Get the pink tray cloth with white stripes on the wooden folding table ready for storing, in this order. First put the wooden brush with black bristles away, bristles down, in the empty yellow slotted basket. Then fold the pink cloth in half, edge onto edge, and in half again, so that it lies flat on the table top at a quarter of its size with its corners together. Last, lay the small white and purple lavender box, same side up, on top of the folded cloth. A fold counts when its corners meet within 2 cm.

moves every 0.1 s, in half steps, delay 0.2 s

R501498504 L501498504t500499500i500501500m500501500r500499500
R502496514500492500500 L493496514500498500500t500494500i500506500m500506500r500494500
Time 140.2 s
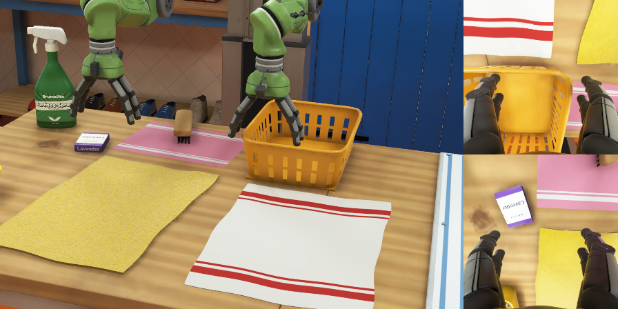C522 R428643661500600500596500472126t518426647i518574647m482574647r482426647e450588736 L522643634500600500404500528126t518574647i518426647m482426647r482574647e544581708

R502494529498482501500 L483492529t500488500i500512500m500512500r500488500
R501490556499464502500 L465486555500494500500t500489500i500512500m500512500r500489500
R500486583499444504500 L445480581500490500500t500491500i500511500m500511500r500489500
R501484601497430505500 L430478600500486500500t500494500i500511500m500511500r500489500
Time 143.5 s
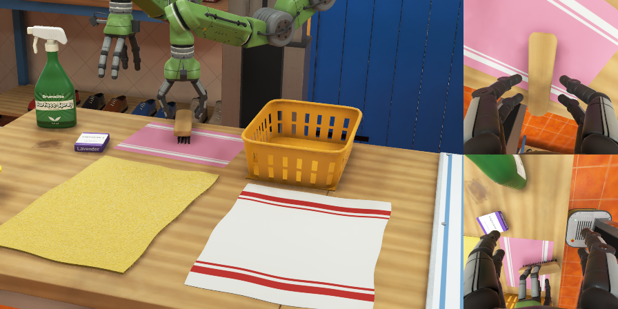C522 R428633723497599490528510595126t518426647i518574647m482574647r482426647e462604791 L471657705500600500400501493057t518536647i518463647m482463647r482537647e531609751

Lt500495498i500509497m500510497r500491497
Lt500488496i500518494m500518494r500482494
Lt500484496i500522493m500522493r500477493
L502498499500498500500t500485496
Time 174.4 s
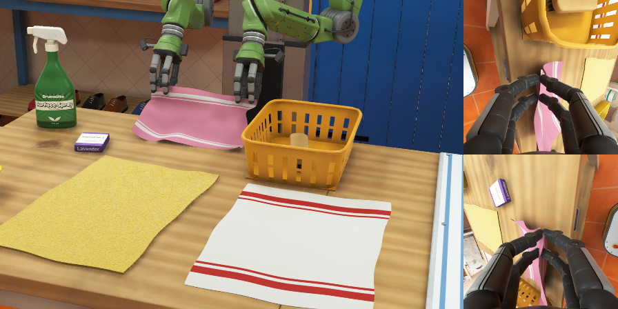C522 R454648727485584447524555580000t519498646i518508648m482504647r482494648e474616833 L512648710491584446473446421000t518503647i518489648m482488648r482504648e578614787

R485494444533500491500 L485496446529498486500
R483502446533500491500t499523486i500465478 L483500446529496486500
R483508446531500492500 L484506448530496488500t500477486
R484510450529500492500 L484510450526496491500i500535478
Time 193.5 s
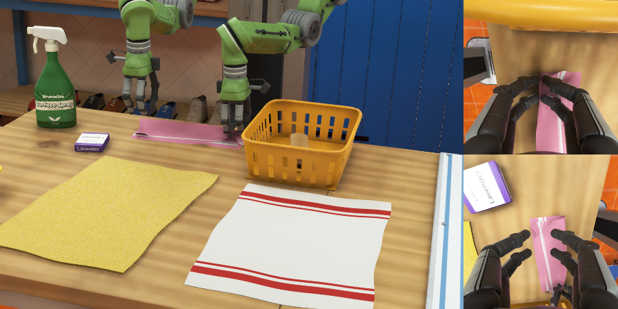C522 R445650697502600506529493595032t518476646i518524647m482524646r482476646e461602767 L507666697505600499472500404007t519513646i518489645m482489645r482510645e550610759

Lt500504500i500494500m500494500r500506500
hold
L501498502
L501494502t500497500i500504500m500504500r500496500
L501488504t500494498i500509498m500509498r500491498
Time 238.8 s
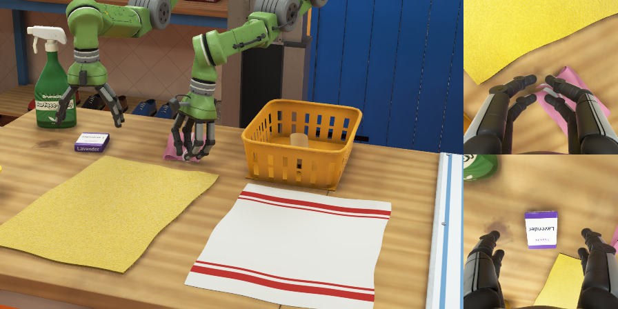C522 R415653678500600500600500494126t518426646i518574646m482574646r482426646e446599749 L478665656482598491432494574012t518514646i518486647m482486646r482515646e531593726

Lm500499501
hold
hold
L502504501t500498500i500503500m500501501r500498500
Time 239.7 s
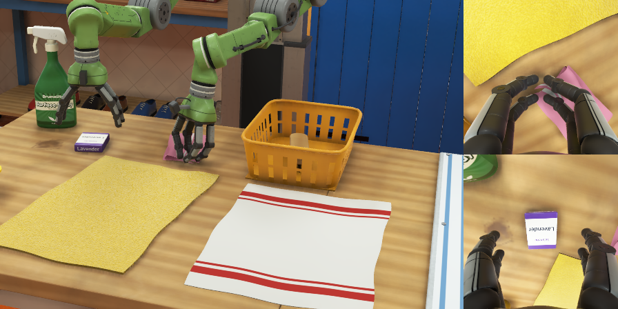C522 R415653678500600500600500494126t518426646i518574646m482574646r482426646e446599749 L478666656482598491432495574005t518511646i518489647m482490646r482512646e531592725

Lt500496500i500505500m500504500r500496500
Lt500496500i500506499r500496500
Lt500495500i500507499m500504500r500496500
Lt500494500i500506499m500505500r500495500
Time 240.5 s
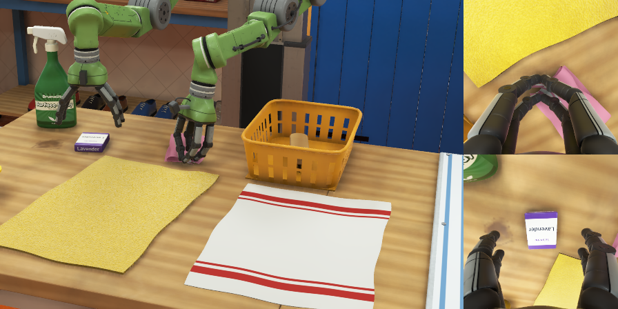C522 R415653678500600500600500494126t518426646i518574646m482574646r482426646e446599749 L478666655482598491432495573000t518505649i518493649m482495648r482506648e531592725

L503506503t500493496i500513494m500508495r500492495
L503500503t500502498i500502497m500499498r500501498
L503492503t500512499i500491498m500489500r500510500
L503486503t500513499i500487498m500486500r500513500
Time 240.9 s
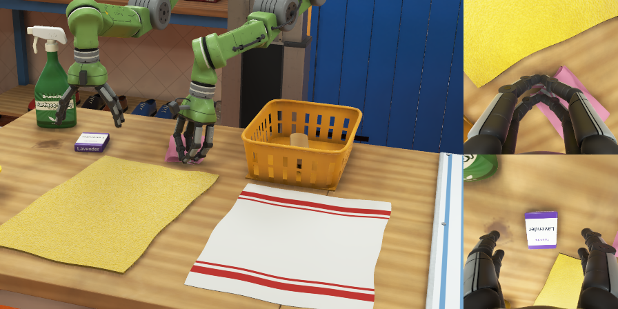C522 R415653678500600500600500494126t518426646i518574646m482574646r482426646e446599749 L478666655483598491432495573000t518505648i518494649m482495647r482506647e531592725

L503478503
L503472503r500506500
L502466501
L502466501
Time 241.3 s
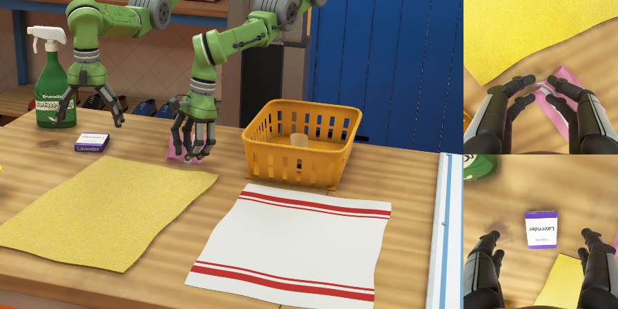C522 R415653678500600500600500494126t518426646i518574646m482574646r482426646e446599749 L478663655482598491432495574019t518518647i518483646m482482647r482518647e531592725

L502474501
L502486501
hold
hold
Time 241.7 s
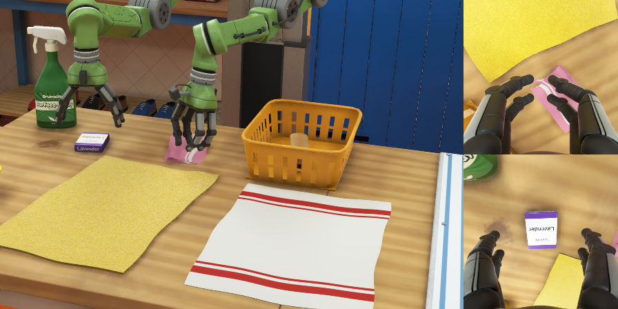C522 R415653678500600500600500494126t518426646i518574646m482574646r482426646e446599749 L478658655482598491432495574022t518519647i518481646m482481647r482519647e531590726

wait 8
L504506493495500497500
L505514480492500492500
L505522472488500487500
L506526467486500487500
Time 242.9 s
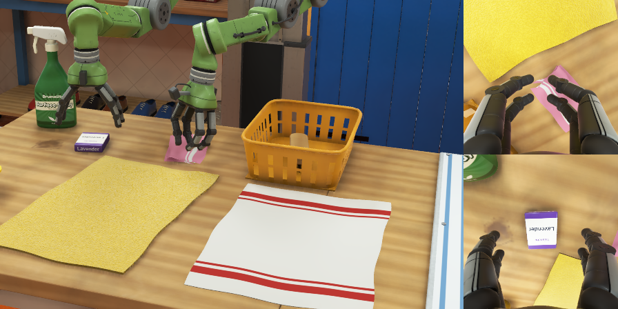C522 R415653678500600500600500494126t518426646i518574646m482574646r482426646e446599749 L478658654483598490432496574022t518519647i518481646m482481647r482519647e531590725

L504526478487500491500
L505524488
L504518499
L504514501
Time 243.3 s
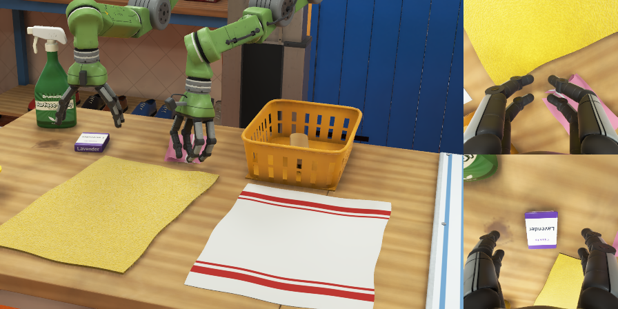C522 R415653678500600500600500494126t518426646i518574646m482574646r482426646e446599749 L479663648491598482432507573022t518519647i518481646m482481647r482519647e528588722

hold
L503504503
L504504505
L506504509
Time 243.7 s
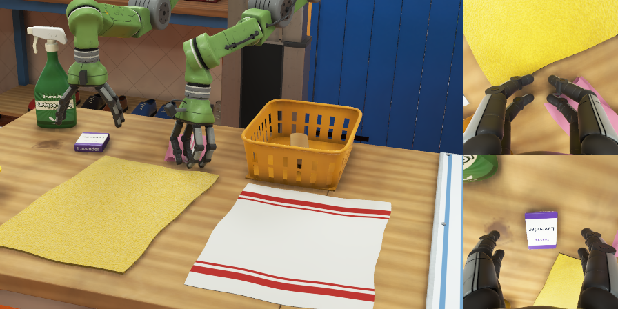C522 R415653678500600500600500494126t518426646i518574646m482574646r482426646e446599749 L479666647491598481432508573022t518519647i518481646m482481647r482519646e527589722

L509502512r500501501
L509502512
L507502511r500502502
Lr500503502
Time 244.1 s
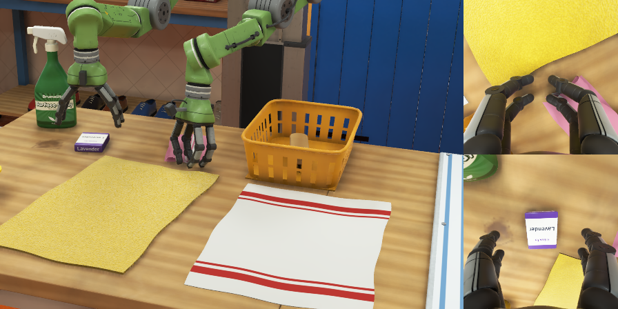C522 R415653678500600500600500494126t518426646i518574646m482574646r482426646e446599749 L480666648491598481432508573022t518519647i518481646m482481647r482517646e528590723

L504496507
L504490505r500504501
L505476503r500504501
L507464502r500501500
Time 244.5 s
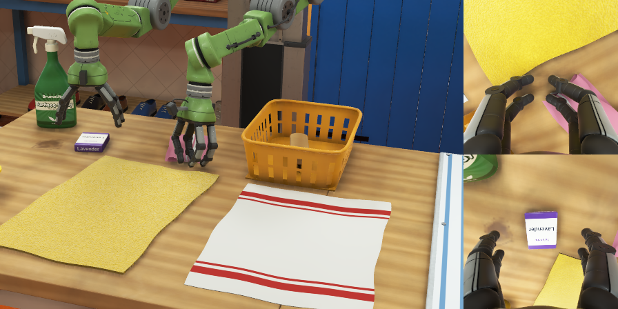C522 R415653678500600500600500494126t518426646i518574646m482574646r482426646e446599749 L480666649491598481432508573022t518519647i518481646m482481647r482517647e528591724

L509460504r500499499
L507464504
L505476503
hold
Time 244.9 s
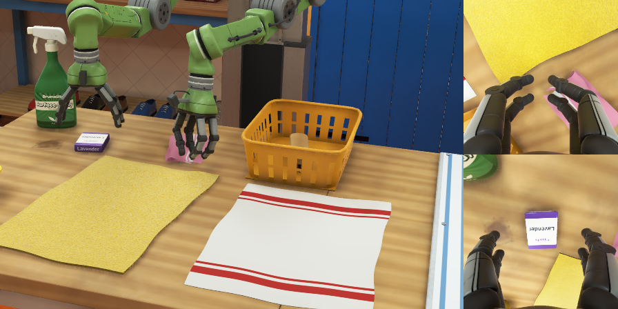C522 R415653678500600500600500494126t518426646i518574646m482574646r482426646e446599749 L481660649491598481433508573022t518519647i518481646m482481647r482520647e530590725

hold
hold
hold
hold
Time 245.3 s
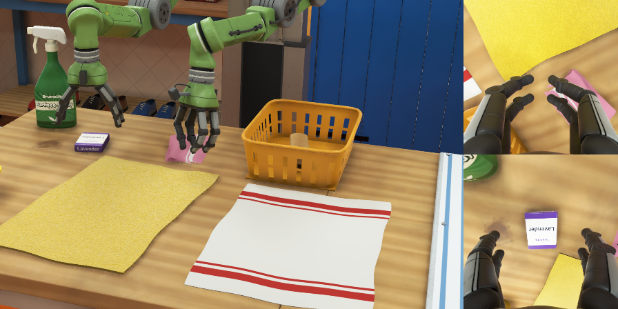C522 R415653678500600500600500494126t518426646i518574646m482574646r482426646e446599749 L481657649491598481433508573022t518519647i518481646m482481647r482519646e530589725

R503506503t500505500i500495500m500495500r500506500 L513490509500492500500
R503516503t500511500i500490500m500489500r500511500e499502496 L525480514502484501500e511496509
R501528504500498500500t500512500i500488500m500487500r500513500e499510496 L544464523505470503500
R501534504t500510500i500489500m500488500r500512500e499510498 L558452532507458504500
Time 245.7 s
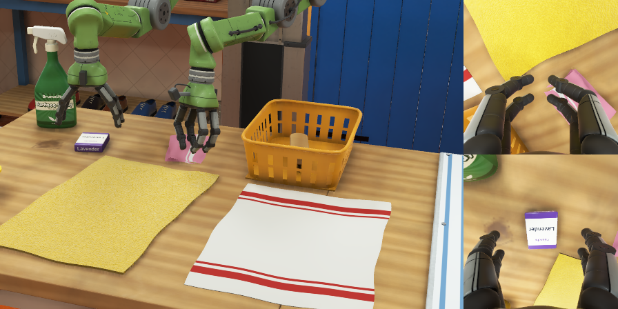C522 R415653678500600500600500494126t518427647i518573647m482572646r482427646e446599749 L482657649492598481431508572022t518519647i518481646m482481647r482519646e530590726

R504536505500498500500t500507500i500489500m500488500r500512500e499510498 L568446537507450504500
R503530503498498501500t500505500i500489500m500488500r500513500e499504498 L572442536507448504500
R503528503t500505500i500489500m500488500r500512500e499504498 L576446535509450504500
R501524504t500506500i500489500m500488500r500512500 L581446530509452504500
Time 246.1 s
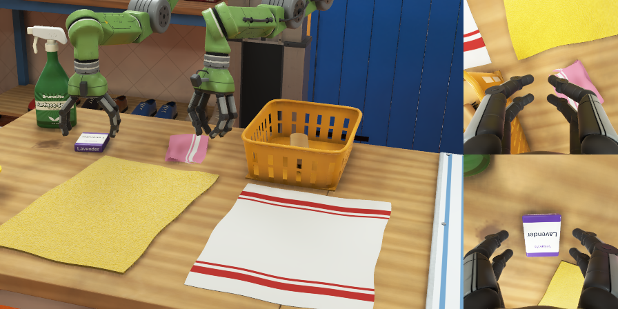C522 R415660678501600501600499496101t518441647i518558647m482556647r482444646e446601749 L492648655493598482415504552022t518519647i518481646m482481647r482519646e537591732

R501518502t500508500i500488500m500488500r500512500 L588456520507460502500
R501512502t500509500i500488500m500495500r500505500 L592464510507466502500
Rt500509500i500495500m500500501r500500501 L594470503505472503500
Rt500509500i500501500m500501500r500500501 L591474500504476501500
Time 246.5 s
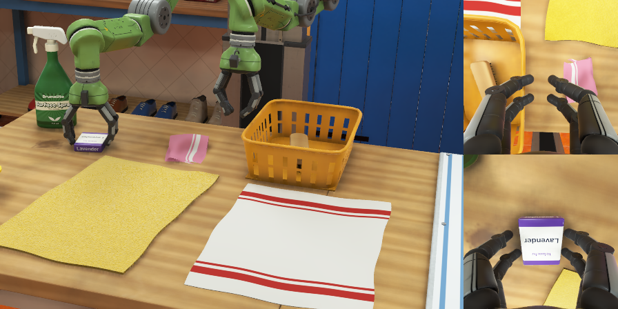C522 R415666679501600500600499496080t518449647i518544647m482542647r482458646e446602750 L508638660495599485402499522022t518519647i518481646m482481647r482519646e545591738

Rt500509500r500501500 L570482500504484499500
Rt500501500i500493499m500493499r500507499 L548488501502488499500
Rt500506499i500479497m500481497r500516497 L525494501
Rt500513498i500469494m500472495r500525495
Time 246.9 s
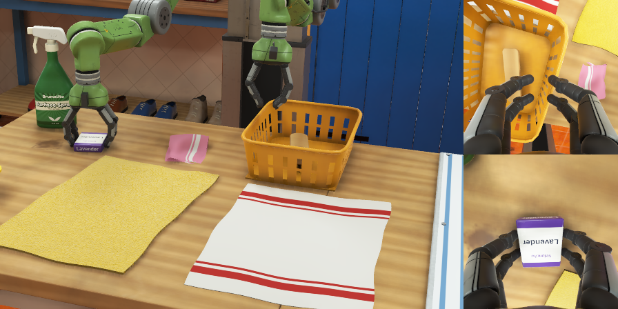C522 R415667679500600500600500496068t518459647i518543647m482543647r482458647e446602750 L525632660496599486400496505022t518519647i518481646m482481647r482519646e552590740

Rt500516497i500472494m500474495r500527494
Ri500475494r500528494
Rm500477495
hold
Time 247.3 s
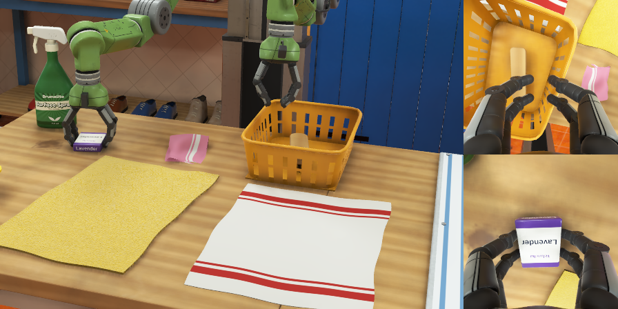C522 R415667678500600500600500496063t518458647i518537646m482538646r482459646e446602750 L528632660496599486400497503022t518519647i518481646m482481647r482519646e553590740

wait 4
R501488502
R501476502
R502456501
R501442504
R501432504
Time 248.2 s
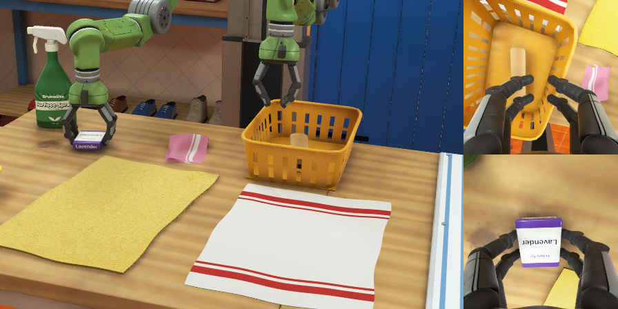C522 R415664678500600500600500496063t518459646i518537646m482538646r482459646e446602750 L528632660496599487400497503022t518519647i518481646m482481647r482519646e553590740

R501436504
R502448501
R502466501
R501482502
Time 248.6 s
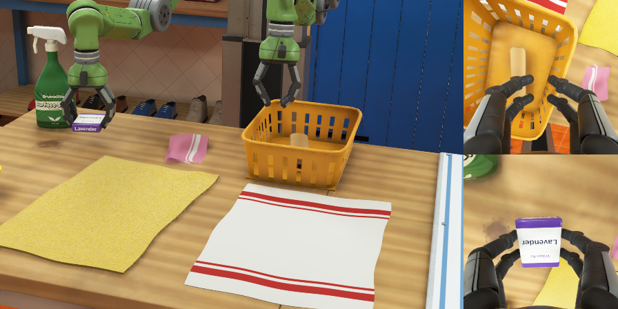C522 R415652679500600499600500496063t518459646i518537646m482538646r482459646e446600750 L528632660496599487400497503022t518519647i518481646m482481647r482519646e553590740

hold
R501496502
hold
hold
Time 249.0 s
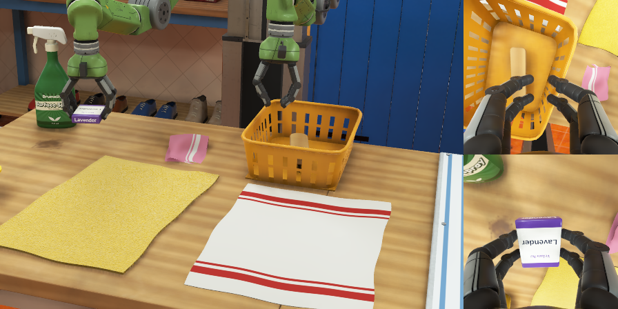C522 R415648678500600500600500496063t518459646i518537646m482538646r482459646e445599749 L528632660496599487400497503022t518519647i518481646m482481647r482519646e553590740

hold
hold
L501498504
hold
hold
L501498502
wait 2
R521498501
R545498498
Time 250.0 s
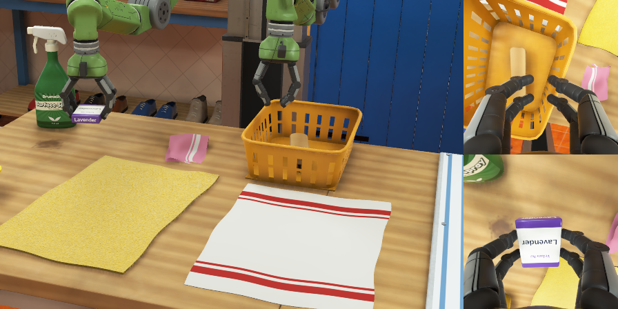C522 R415648678500600500600500496063t518459646i518537646m482538646r482459646e445598749 L528632660496599486400497503022t518519647i518481646m482481647r482519646e553590740

R583498494
R613498488
R634498489
R641498486
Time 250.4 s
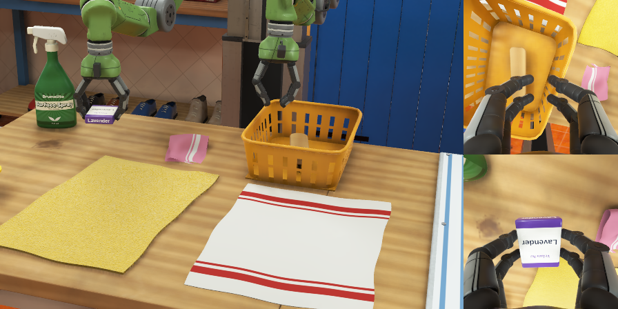C522 R427648677500600500600500496063t518459646i518537646m482538646r482459646e450600749 L528632660496599487400497503022t518519647i518481646m482481647r482519646e553590740

R643498486
R639500487
R625506489
R605518490
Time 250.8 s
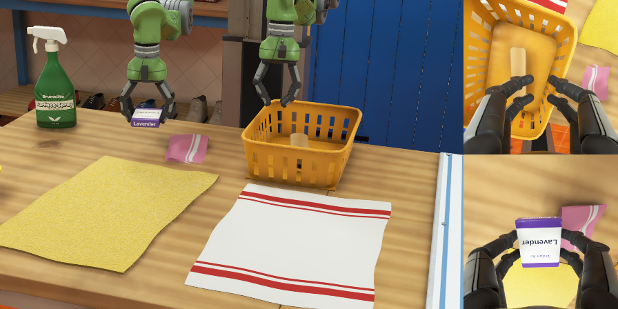C522 R455648674500600500600500496063t518459646i518537646m482538646r482459646e462603749 L528632660496599487400497503022t518519647i518481646m482481647r482519646e553590740

R571538495
R537552500
R514556505499502498500
R502548506
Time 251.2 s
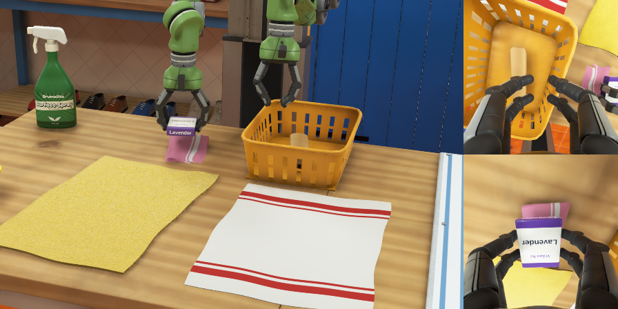C522 R474654672500600500600500496063t518459646i518537646m482538646r482459646e472603748 L529632660496599486400497503022t518519647i518481646m482481647r482519646e553590740

R498538509
R498526509
R498518509
R500512506
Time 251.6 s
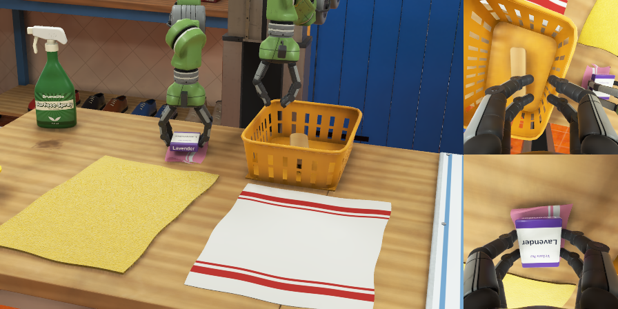C522 R475663672500600500600500495063t518459646i518537646m482538646r482459646e472606749 L528632660496599487400497503022t518519647i518481646m482481647r482519646e553590740

hold
R499500502
hold
hold
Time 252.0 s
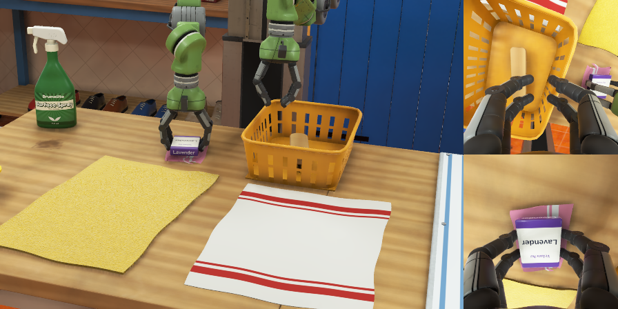C522 R475665673500600500600500495063t518459646i518537646m482538646r482459646e472607750 L528632660496599487400497503022t518519647i518481646m482481647r482519646e553590740

hold
hold
hold
R499498502
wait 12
Rt500513498i500480496m500481497r500522496
Rt500505499i500492499m500493499r500509499
Rt500499500i500501500m500501500r500499500
Rt500499500i500501500m500501500r500499500
Rt500499500i500501500m500501500r500499500
Rt500498500i500501500m500501500r500499500
Rt500496500i500505500m500505500r500496500
Rt500492500i500511500m500511500r500491500
Rt500495500i500509500m500509500r500493500
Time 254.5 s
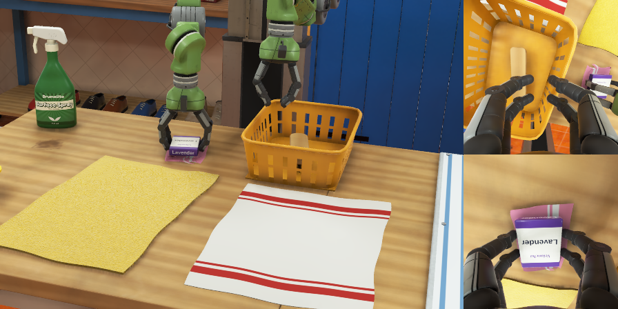C522 R475665673500600500600500495069t518456646i518541646m482541646r482456646e472607750 L528632660496599487400497503022t518519647i518481646m482481647r482519646e553590740

Rm500505500r500497500
hold
hold
hold
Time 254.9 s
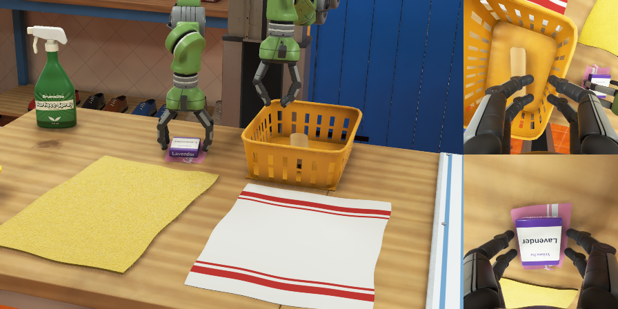C522 R475665673500600500600500495084t518450646i518550647m482550647r482449646e472607750 L528632660496599487400497503022t518519647i518481646m482481647r482519646e553590740

R499488504
R499472504
R497450505
R492432508 L497498503
R471426522 L486502504499492498500
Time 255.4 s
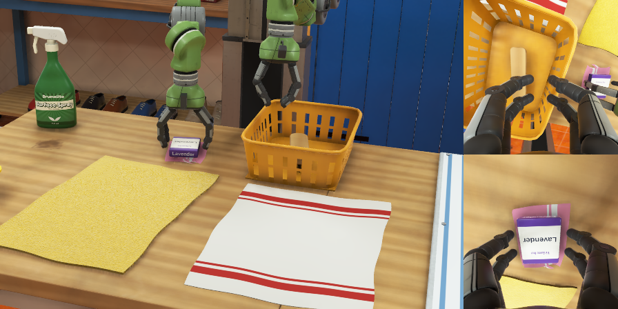C522 R475663673500600500600500495085t518450646i518550647m482550647r482449646e472607750 L528632660496599487400497503022t518519647i518481646m482481647r482519646e553590740

R448432543 L469508506496482495500
R422444563 L442518507493470489500
R403452576 L417526506492458486500
R396458582 L402534500492456486500
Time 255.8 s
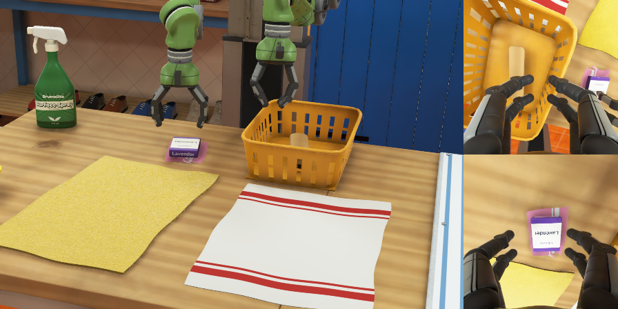C522 R470650677500600499600500495085t518450646i518550647m482550647r482449646e470607753 L526633660499599486400498497022t518519647i518481646m482481647r482519646e551591740

R401462577 L400538490492464488500
R423472560 L405546478495474491500
R449480543 L407550469496482495500
R475490523 L414552465497488497500
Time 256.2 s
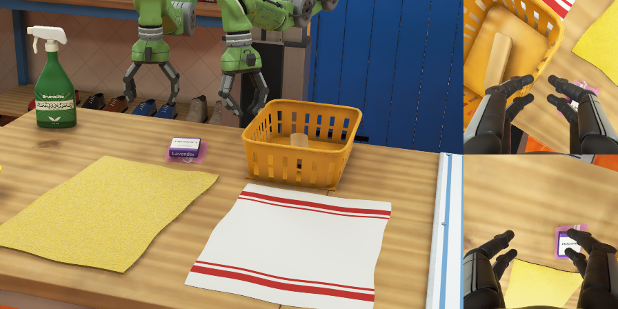C522 R450640693501600498600499495085t518450646i518550647m482550647r482449646e463606764 L508639660513598483405507469022t518519647i518481646m482481647r482519646e540592736

L421552468496490499500
L439550475496494501500
L461548486496496501500
L482538495
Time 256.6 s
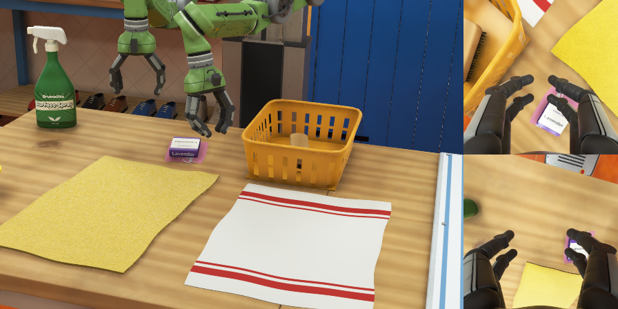C522 R443638698501600500600499495085t518450646i518550647m482550647r482449646e461603768 L490650653520597483410512459022t518519647i518481646m482481647r482519646e525587725

L494526500499500502500
L502514501
hold
R502498501
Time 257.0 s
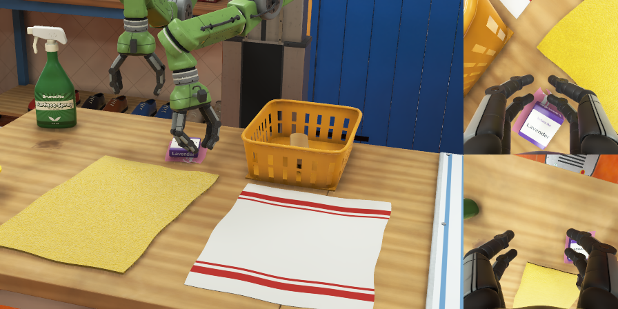C522 R443638698501600500600499495085t518450646i518550647m482550647r482449646e461603768 L484658651521596483410512457022t518519647i518481646m482481647r482519646e519584721

hold
hold
hold
hold
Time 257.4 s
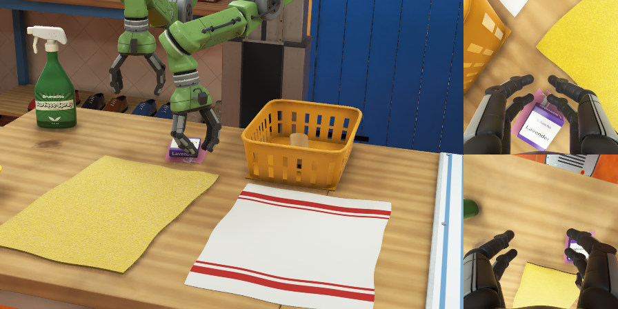C522 R443638698501600500600499495085t518450646i518550647m482550647r482449646e461603768 L484659651520596483410511457022t518519647i518481646m482481647r482519646e519584721

R504498501 L505496503
hold
R502498501
L502498501
hold
L501502504
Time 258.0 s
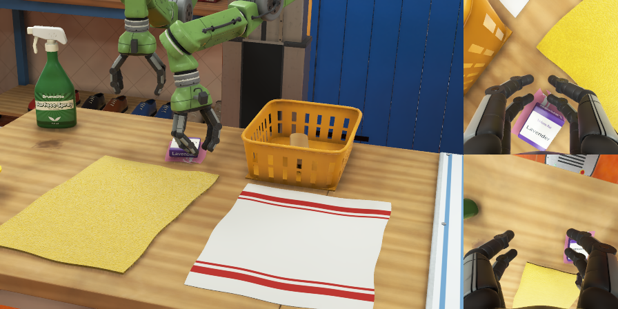C522 R443638698501600500600499495085t518450646i518550647m482550647r482449646e461603768 L484659651520596483410511457022t518519647i518481646m482481647r482519646e520584722

L502512506
L502522508
L502526508
L502526506
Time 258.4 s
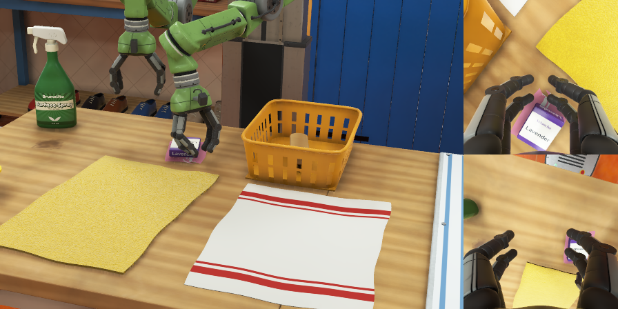C522 R443638698501600500600499495085t518450646i518550647m482550647r482449646e461603768 L484660651520596483410511457022t518519647i518481646m482481647r482519646e519584721

L501518504
L503512503
hold
L507502504r500501501
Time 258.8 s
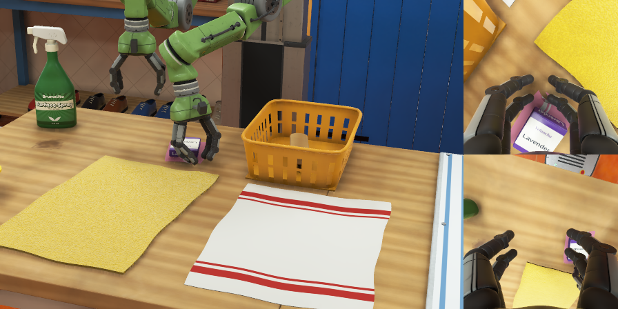C522 R443638698501600500600499495085t518450646i518550647m482550647r482449646e461603768 L484666652520596483410511457022t518519647i518481646m482481647r482519646e519585721

L512502505
L514502507
L516502506r500501501
L519502507r500501501
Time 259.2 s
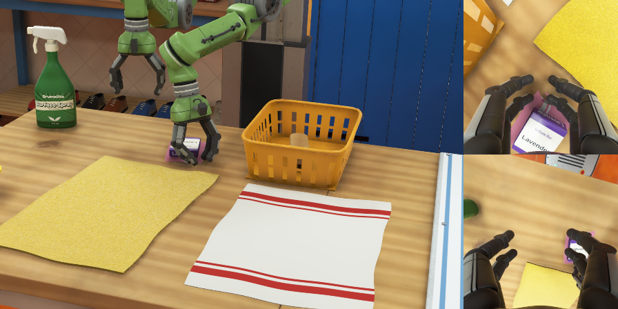C522 R443638698501600500600499495085t518450646i518550647m482550647r482449646e461603768 L484666652519597482410510457022t518519647i518481646m482481647r482518646e519585721

L521502507
L516502506r500501501
L512502505
L507500504
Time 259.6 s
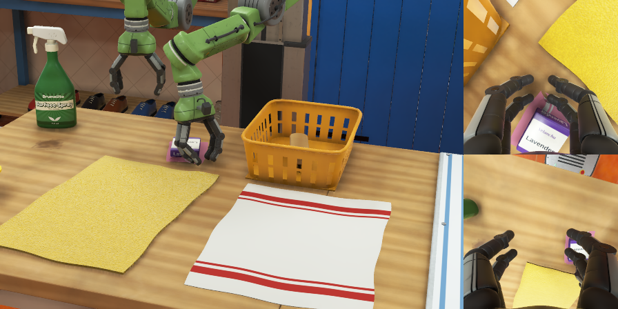C522 R443638698501600500600499495085t518450646i518550647m482550647r482449646e461603768 L486666652519597482410510457022t518519647i518481646m482481647r482519646e521588723

L507496504
L505488503
L500474500r500499500
L493466498
